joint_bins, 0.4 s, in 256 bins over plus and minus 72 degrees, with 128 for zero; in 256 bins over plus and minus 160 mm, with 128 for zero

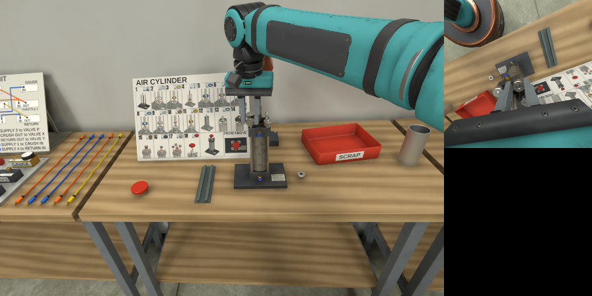R joints -18 -7 94 0 92 42, 560 168 226, 0 0 -100, 40 92 0, 24. Base. Camera -18 317 539, 83 -10 -56, -17 -98 -9

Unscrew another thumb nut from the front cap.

128 128 128 128 128 113 48 128 128 128
